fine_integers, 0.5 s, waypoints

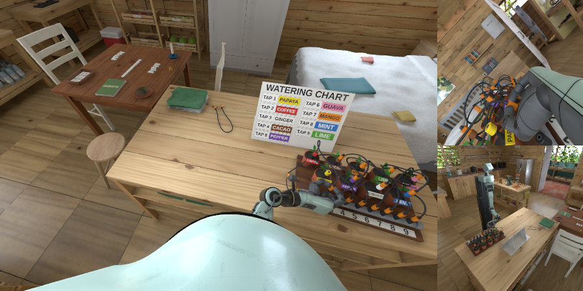R 495 -347 930, 79 -60 -12, -61 -79 0, 1, tips 23 41 128, 25 68 130, 8 54 76, -14 51 68. Base. Camera 102 18 1575, 59 15 -79, 25 -97 0
49490,-34747,92995,19715,-6644,17390,88,2277,4098,12841,2492,6783,13001,819,5409,7595,-1357,5126,6760,0,0,0

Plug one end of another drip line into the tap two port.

49373,-34674,91143,19469,-6579,17620,0,2424,5193,12342,2669,5874,12584,821,5328,7661,-1355,5129,6752,-4,0,-1
